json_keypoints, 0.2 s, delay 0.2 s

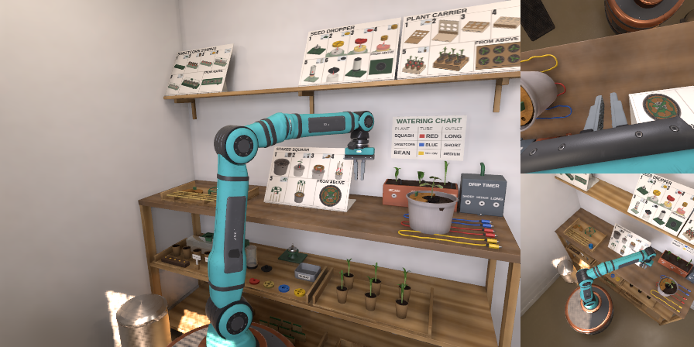R 555 -346 180, -9 -2 -100, -6 100 -1, 13. Base. Camera -769 -604 501, 86 46 -22, 47 -88 -5
{"arm": {"points": [565.9, -344.3, 299.9, 555.7, -362.7, 180.6, 553.7, -329.7, 180.3]}, "base": [0.0, 0.0, 0.000]}

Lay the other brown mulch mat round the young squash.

{"arm": {"points": [561.0, -238.4, 295.1, 554.4, -257.9, 175.7, 546.4, -225.9, 175.5]}}
